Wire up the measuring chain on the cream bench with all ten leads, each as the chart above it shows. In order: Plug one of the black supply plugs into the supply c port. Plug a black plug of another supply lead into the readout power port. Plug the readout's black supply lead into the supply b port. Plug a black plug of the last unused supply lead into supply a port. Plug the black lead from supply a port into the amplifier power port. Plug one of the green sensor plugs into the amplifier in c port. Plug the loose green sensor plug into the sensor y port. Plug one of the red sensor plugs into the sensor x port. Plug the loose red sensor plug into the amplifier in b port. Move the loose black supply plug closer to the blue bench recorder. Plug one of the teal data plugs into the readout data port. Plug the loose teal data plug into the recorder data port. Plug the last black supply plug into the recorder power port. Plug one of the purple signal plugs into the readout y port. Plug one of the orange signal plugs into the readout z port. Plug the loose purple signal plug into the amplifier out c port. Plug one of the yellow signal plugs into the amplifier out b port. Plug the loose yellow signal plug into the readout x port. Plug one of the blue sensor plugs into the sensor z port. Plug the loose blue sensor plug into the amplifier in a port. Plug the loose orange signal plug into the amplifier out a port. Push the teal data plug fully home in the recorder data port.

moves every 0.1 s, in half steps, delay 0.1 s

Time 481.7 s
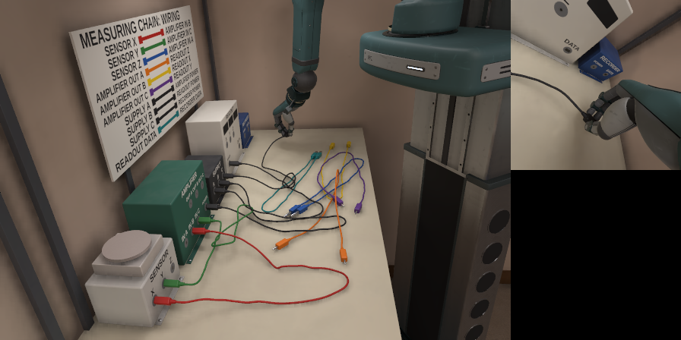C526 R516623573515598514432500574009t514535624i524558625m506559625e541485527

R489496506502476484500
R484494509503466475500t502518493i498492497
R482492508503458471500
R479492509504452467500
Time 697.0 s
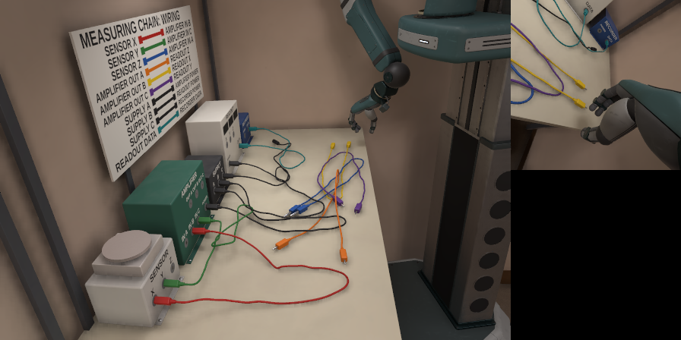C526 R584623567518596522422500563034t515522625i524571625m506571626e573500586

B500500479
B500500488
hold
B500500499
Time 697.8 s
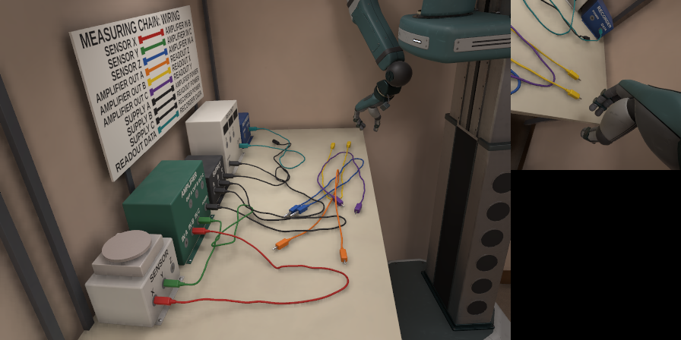C526 R587623569519596521426500568034t515522625i524571625m506571626e577500589

B500500491
B500500490
B500500489
B500500488
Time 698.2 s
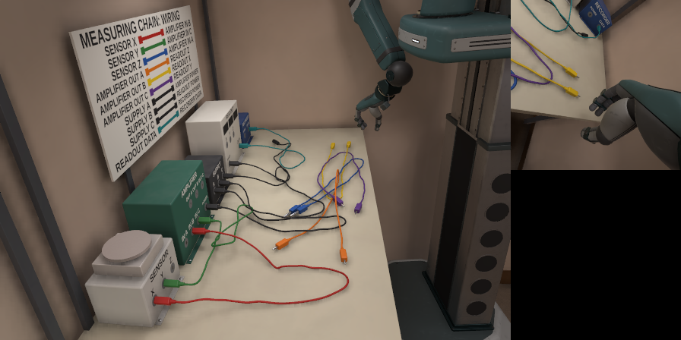C526 R589623571520596520428500570034t515522625i524571625m506571626e580500591

B500500487
B500500486
B500500485
B500500484
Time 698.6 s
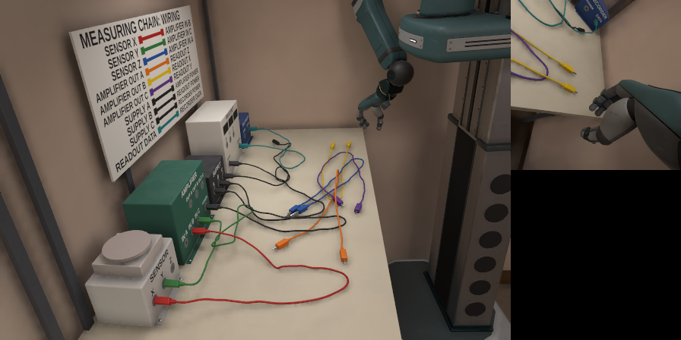C526 R591623572521596520431500572034t515522625i524571625m506571626e583500593

B500500484
B500500483
B500500483
B500500483
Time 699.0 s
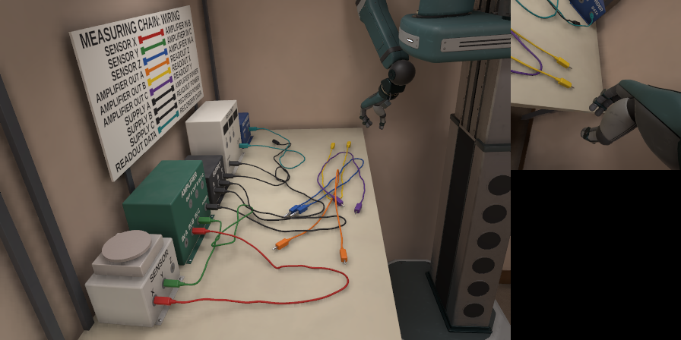C526 R594623574522596519435500576034t515522625i524571625m506571626e587500595

B500500483
B500500482
B500500482
B500500483
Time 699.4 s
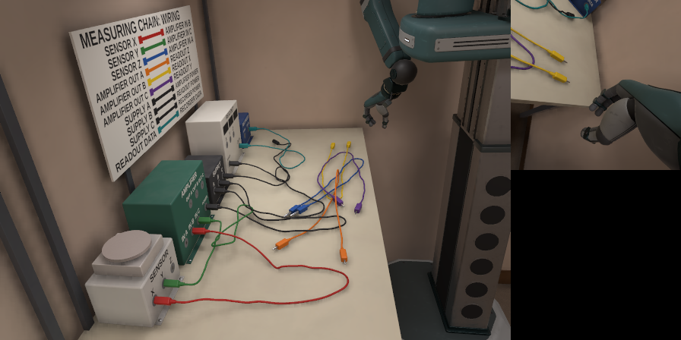C526 R598623576523596517439500579034t515522625i524571625m506571626e592500597

B500500484
B500500484
B500500485
B500500485
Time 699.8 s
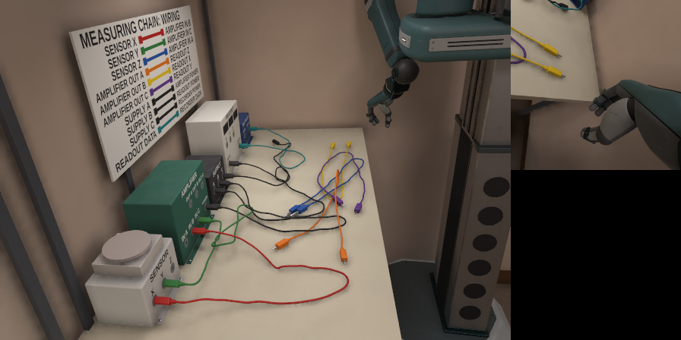C526 R601623578524596516443500582034t515522625i524571625m506571626e596500599

B500500486
B500500487
B500500489
B500500490
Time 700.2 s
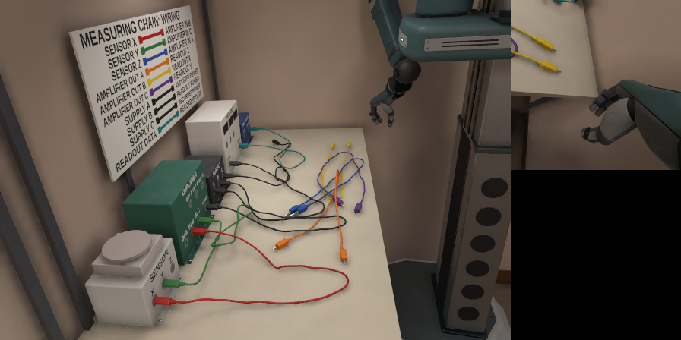C526 R604623579524596515447500585034t515522625i524571625m506571626e599500601

B500500491
B500500493
B500500494
B500500495
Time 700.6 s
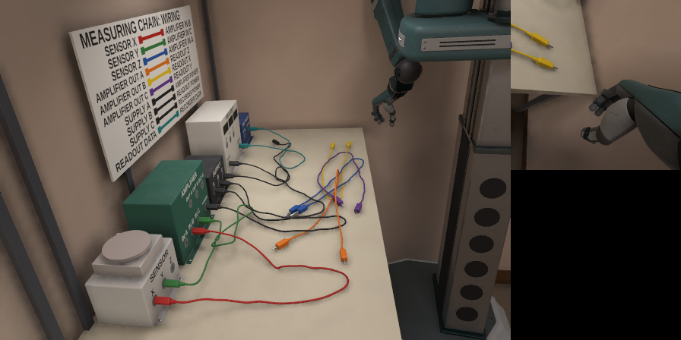C526 R605623579525596515449500586034t515522625i524571625m506571626e601500601

hold
B500500499
hold
hold
